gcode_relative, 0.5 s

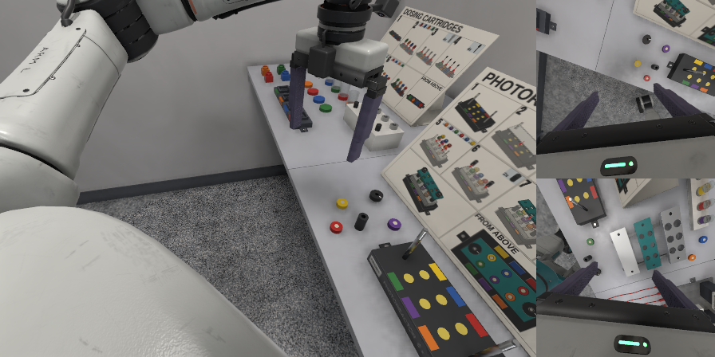R 311 -298 179, 0 0 -100, 43 -90 0, 128. L 494 227 186, 0 -1 -100, -15 -99 1, 128. Base. Head 40 44. Camera 133 54 448, 55 47 -69, 65 -76 0

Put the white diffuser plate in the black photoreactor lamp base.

T1 G91 G1 X-1.1 Y-1.1 Z-0.2 A-0.1 B0.2 C-0.5 S128.0
T2 G91 G1 X0.4 Y-1.2 Z-0.2
M100 (base) 3.8 0.3 1.1
